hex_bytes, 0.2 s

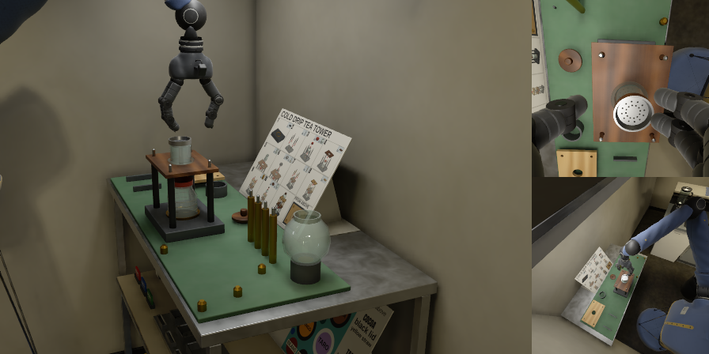R -189 340 1519, -3 100 -1, -92 -3 -40, 71, tips 0 -48 177, 15 46 178, -15 46 178. Base. Camera 643, 0 31 95, 100 -1 0

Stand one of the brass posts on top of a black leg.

9A26CE7FA8197FA7FD90E8008158008007F18008007EA800800800800
